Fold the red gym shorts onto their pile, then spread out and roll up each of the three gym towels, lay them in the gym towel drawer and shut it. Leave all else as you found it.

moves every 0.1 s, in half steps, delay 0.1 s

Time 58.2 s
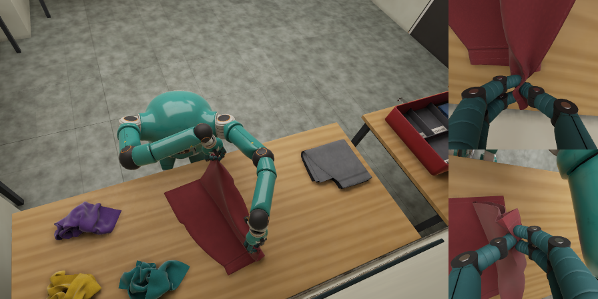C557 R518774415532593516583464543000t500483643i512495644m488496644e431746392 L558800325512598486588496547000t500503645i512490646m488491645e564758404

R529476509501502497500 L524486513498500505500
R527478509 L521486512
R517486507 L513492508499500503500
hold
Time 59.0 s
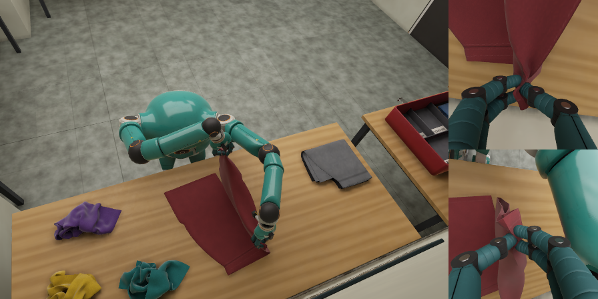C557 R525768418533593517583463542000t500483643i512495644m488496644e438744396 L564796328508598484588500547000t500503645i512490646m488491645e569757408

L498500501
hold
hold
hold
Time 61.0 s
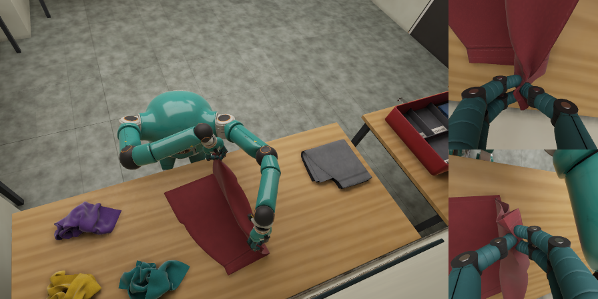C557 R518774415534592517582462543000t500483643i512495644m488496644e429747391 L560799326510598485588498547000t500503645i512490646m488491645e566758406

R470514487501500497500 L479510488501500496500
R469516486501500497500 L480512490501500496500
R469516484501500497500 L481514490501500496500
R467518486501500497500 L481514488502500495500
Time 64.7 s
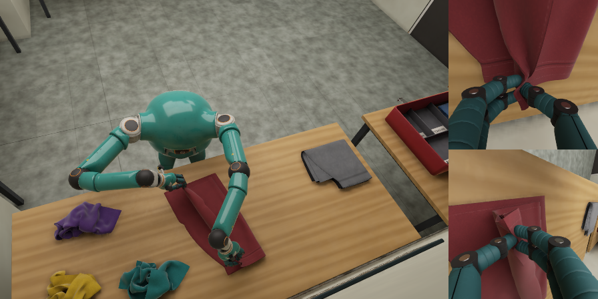C557 R477809396560574531566432534000t500483643i512495644m488496644e370786386 L539818315541591491583467544000t500503645i512490646m488491645e537768391

R483532493505500490500 L490514497501502491500
R483532493505500490500 L492514496503502490500
R482532492505500490500 L492514496503502490500
R485532493505500490500 L492514496501500491500
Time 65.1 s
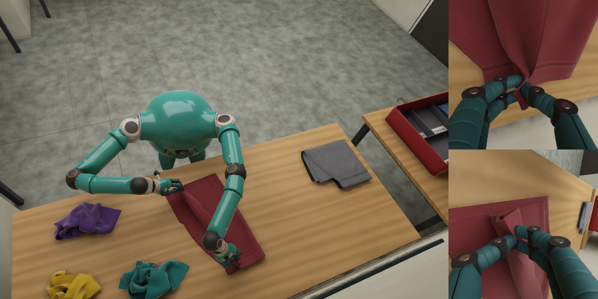C557 R474816394566567533560426531000t500483643i512495644m488496644e364794390 L538821314547588491581460542000t500503645i512490646m488491645e533770390

R485532495507500489500 L493516498500502489500
R487530494507500489500 L495516498500504489500
R487528494505500490500 L493516498500504489500
R487528494505500490500e483520517 L493514498498504490500
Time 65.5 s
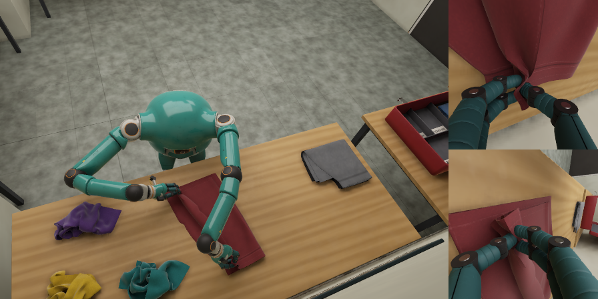C557 R470823393571560536553420528000t500483643i512495644m488496644e358800395 L536824314554584491579454541000t500503645i512490646m488491645e530773389

R487530494507500489500e485518516 L495516498498506488500
R488528496505500492500e488522515 L497514497498504490500
R493518498502500495500 L497508499500502494500
R498508501501500497500 L500504500
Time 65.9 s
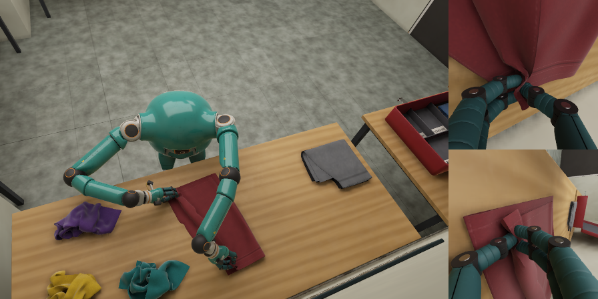C557 R468828392575553538547415525000t500483643i512495644m488496645e355805398 L535827313560579489576448539000t500503645i512490646m488491645e528775389

Rt500522489
hold
hold
hold
hold
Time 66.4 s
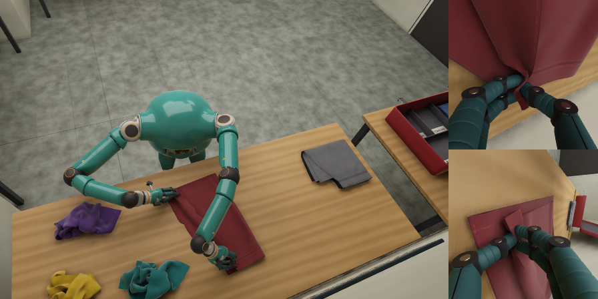C557 R468829392576553538547415525000t500484643i512496644m488496645e355806399 L535828314561579489576447539000t500503645i512490646m488491645e528775389

R500494500498500507500t500520490i500485490m500485490 L497494499499500504500t500475483i500519491m500517491
R498482501497500514500t500510496i500500497m500500497 L495486498498500507500t500490492i500507496m500506496
R496476501493500517500t500495501i500520501m500520501 L494482496496502508500t500514499i500490500m500489500
R493478498490500520500t500487503i500526502m500525502 L492482496495502508500t500524500i500482501m500481501
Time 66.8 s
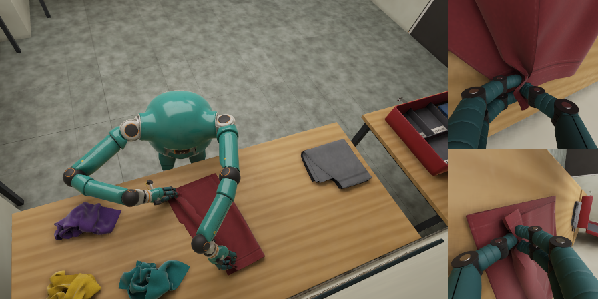C557 R467826392572559537552419526000t500484643i512498644m488499645e355803397 L534826313558581488577450539000t500504645i512490645m488491645e528774389

R492484496488500521500t500484503i500527502m500526502 L492486496495500508500t500527501i500480502m500479502e506480504
R492492496490500519500t500489502i500520502m500520501 L492492496496500508500t500518501i500487501m500487501
R495496498493500511500t500496500i500511500m500511500 Lt500507501i500495501m500495501
Ri500504500 L497498499
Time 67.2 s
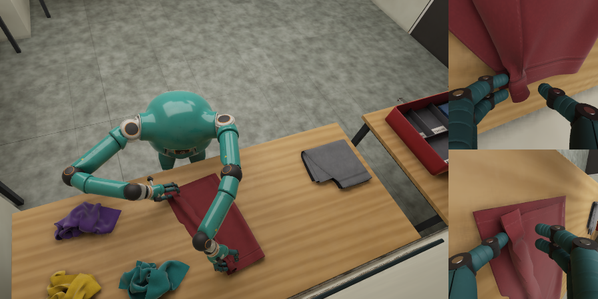C557 R465824391563571532563430532038t500470646i512526646m488526646e358796395 L533824312553583485580456540041t500530645i512472647m488472646e530771390

Rt500501500m500501500 Lt500499500i500501500
Lm500501500
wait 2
R504498501495500510500t500495500i500505500m500504500 L501500504496496508500t500504500i500496500m500496500
R509496501490500520500t500487500i500513500m500513500 L500498506493494515500t500513500i500487500m500487500
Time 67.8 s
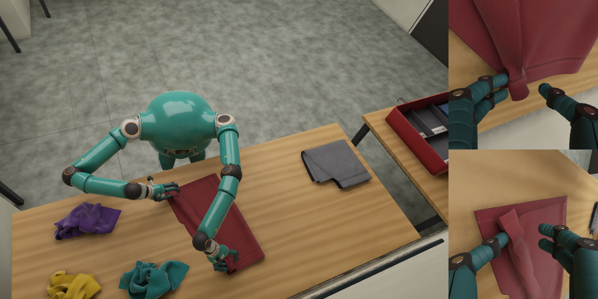C557 R465824391562571532564430533040t500471646i512528646m488528646e358795394 L532823312553583485580456540040t500529645i512472647m488472647e530771390

R513494502488500526500t500481500i500520500m500519500 L503496508492494518500t500519500i500480500m500481500
R511494500486500526500t500484500i500516500e539464473 L501498508493494517500
R511494500486500526500m500510500e544462474 L501498508493494517500
R511494500488500526500e546468475 L501496508493494517500
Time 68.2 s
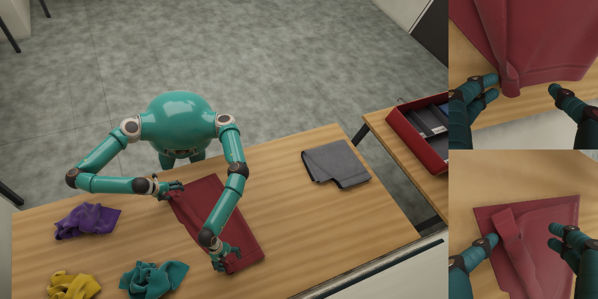C557 R467823391549583525574445538072t500455646i512544647m488544647e366789389 L533823314544588483583468546072t500545646i512456647m488456647e538767391

R513494500487500524500e551466477 L503496508492494518500i500499500m500498500
R511496500487500524500 L500500506492496518500
R508500499487498524500 L500502506493496517500
R505506496486498526500 L498504507493496517500
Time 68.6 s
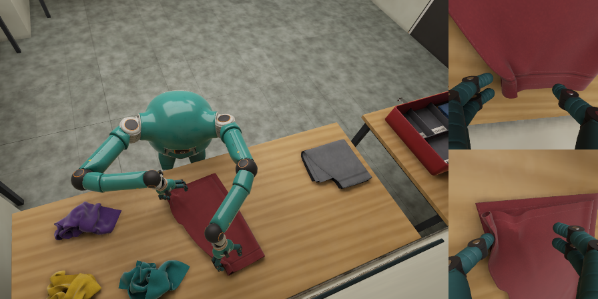C557 R469822391533593517583463542079t500451646i512547646m488548647e376782384 L532823315533592479584482551079t500549645i512452647m488452647e546765394

R505508496486498526500 L498506507492496518500
R505508496487498524500 L496506508491496516500
R505508496487498524500 L496506508491496516500
R505508496487498524500 L496506506492498518500
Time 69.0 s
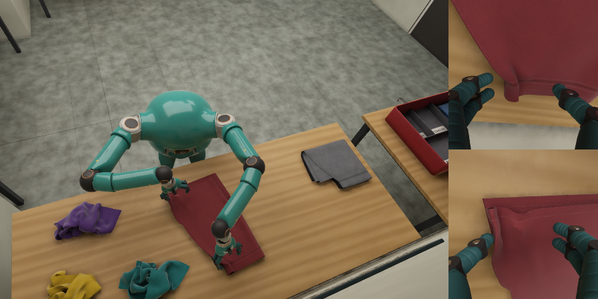C557 R470824390514599508587484546079t500451646i512548646m488548647e387777380 L532824317522594474584495554079t500549645i512452647m488452647e554764397

R505506496485498524500 L498506505492498518500
R505508496485498524500 L498506507493496515500
R505508496487498524500 L498506507493496515500
R502508495488498521500 L496506506491496516500
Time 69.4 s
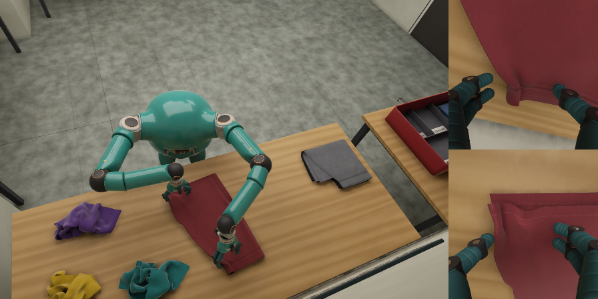C557 R470826388496600498587505548079t500451646i512548646m488548647e399773379 L531825318511594468582509556079t500549645i512452647m488452647e562765400

R487504492492498513500 L484504502495498510500
R470502487498500505500 L471500498
R460500483 L464498494
R460500483e458496507 L464498494
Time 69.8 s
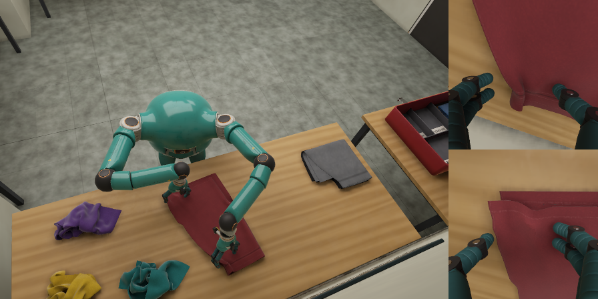C557 R467827386485599492586517548079t500451646i512548646m488548647e402772379 L527826318504594465580517557079t500549645i512452647m488452647e564766401

R462500484 L466498493e475496490
R462500484 L466498493e473492491
R462500484 L466498493497500499500
R464498483 L469498492
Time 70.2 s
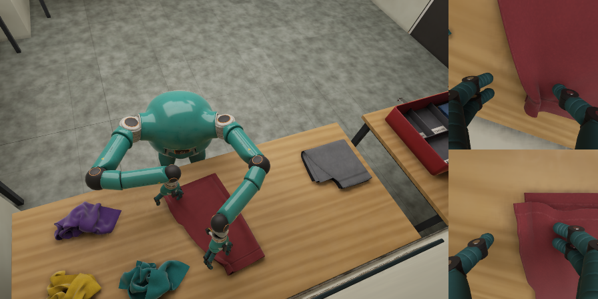C557 R459827383485599492586517548080t500451646i512548646m488548647e393772380 L519826317504594465580517557079t500549645i512452647m488452647e559765399

R466498482 L469496492497500497500
R467498484 L469496492495498498500
R467498486 L469496492495498498500
R467496484 L471496491497500497500
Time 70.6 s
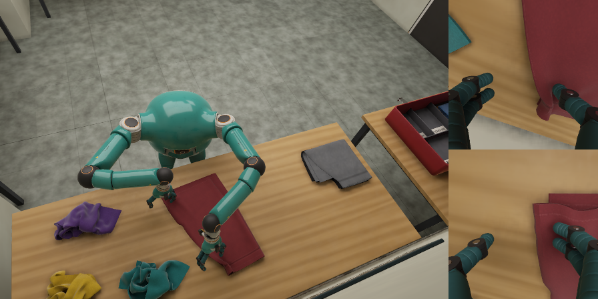C557 R451827379485599492586517548080t500451646i512548646m488548647e385772382 L513825315506593463580518557079t500549645i512452647m488452647e553765396

R467498484 L469496492497500497500
R467498486 L471498491
R480500492 L482498496497500499500
hold
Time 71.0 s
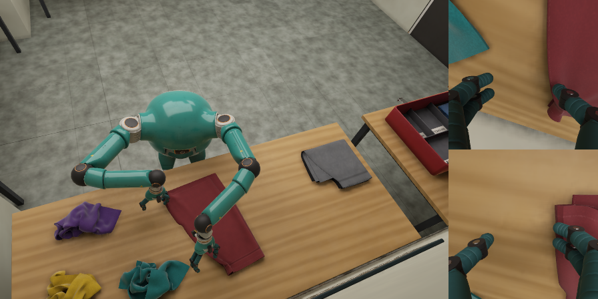C557 R444826376485599492586517548080t500451646i512548646m488548647e378773385 L506824313508592461580517557079t500549645i512452647m488452647e548765394

R502500499 L502500499
hold
R500496500t500505500i500495500m500496500 L501498502t500495500i500504500m500504500
R499480498501496497500m500495500 L504482511504510501500
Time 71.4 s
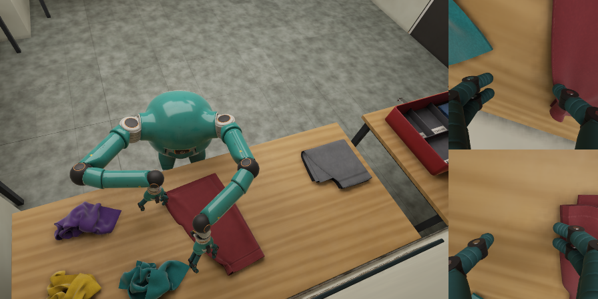C557 R443826376485599492586517548080t500451646i512548646m488548647e377773385 L506824313508591460581517557079t500549645i512452647m488452647e547765394

R500460494502492495500t500504500i500498500m500498500 L511466519510520503500t500496500i500505500m500504500
R501452491502490495500t500512499i500491500m500491500 L513458523510524503500t500494500i500505500m500505500e524480515
R501452491504488494500t500501500i500497500m500497500 L513458523510524503500t500499500i500502500m500501500e519480512
R501454491504488492500t500512498i500489499m500488499 L510458522511524502500t500501500e518486515
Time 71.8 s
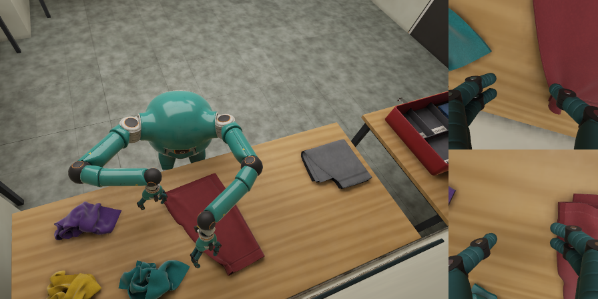C557 R443819375488599493584514553069t500457646i512543646m488544647e376770386 L507818317503593464586516548070t500544645i512457647m488456647e551762397

R501458491504488494500t500495500i500503500m500502500 L513460523511524502500t500502500i500499500e515486512
R509466490503484497500 L515470529510526498500e519490512
R521476488501478497500e519488495 L520480533511528496500
R527484486504474499500e520480497 L521486535511528494500
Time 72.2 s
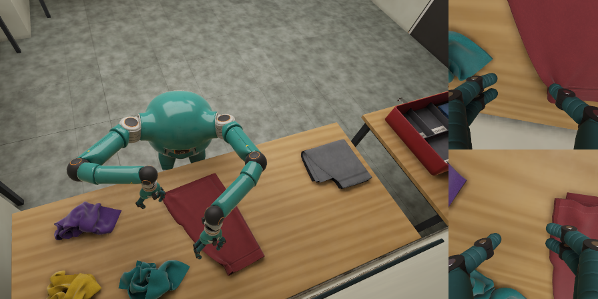C557 R444810373493600495578508562063t500459645i512540646m488540646e376767387 L510810322496596471594514532069t500544645i512457647m488457647e555759400

R526484484504474499500e523476498 L521484535511530494500
R524484485501474497500e522484496 L521484535511530494500
R527484486501474497500 L519484536511530494500
R526484484504474499500 L520482533511530494500
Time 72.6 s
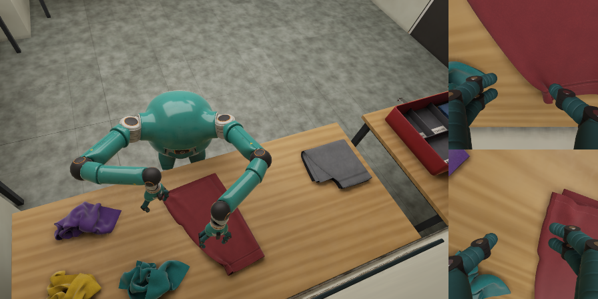C557 R450806370496600496565506576069t500456645i512542646m488542647e381764386 L515806330495598480599508511069t500544645i512457647m488457647e560758402

R527484486504474499500 L521482535511530494500
R527484486501474497500e525486497 L521484535511530494500
R527482486501474497500e524476502 L519484536511530494500
R527482486503474497500e525482499 L519484536511530494500
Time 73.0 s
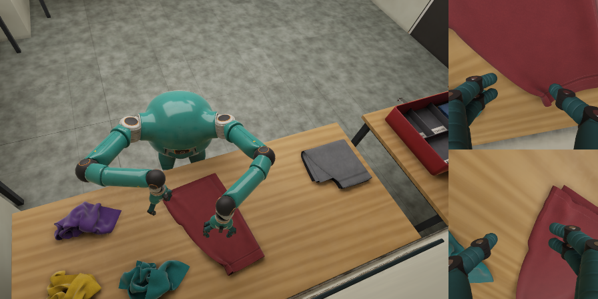C557 R456803366498600498549503587069t500456645i512542646m488542647e386762385 L519803338495599488599503488070t500544645i512457647m488457647e564757405

R527484486503474497500 L519484536511528494500
R527486486502474499500 L519484536511528494500
R529486485502474499500 L521486535511530494500
R533492486502472499500 L519494536507532495500
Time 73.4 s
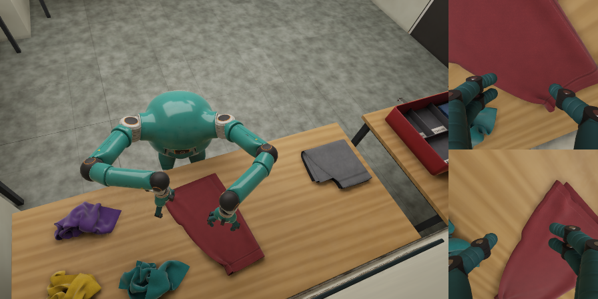C557 R462799363499600500530500595069t500456645i512542646m488542647e392760384 L524799346498600497594501467070t500544645i512457647m488457647e567756407

R539500484500470500500e539492497 L517500536502530499500e528494524
R543504484500470500500e540486500 L518504538500530500500
R543502484499470498500e542488500 L516504539500530500500
R541504483499470498500 L515504537500530500500
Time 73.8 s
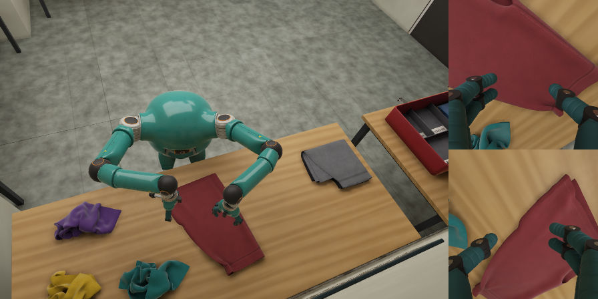C557 R470799360499600501509499600069t500456645i512542646m488542647e401759383 L528798354500600499584500446070t500544645i512457647m488457647e573755412

R541506483498470501500 L515504537500530500500
R543506484498468501500 L517504536502530499500
R543504484500468500500 L517504536502530499500
R543504484500470500500 L515504537500530500500
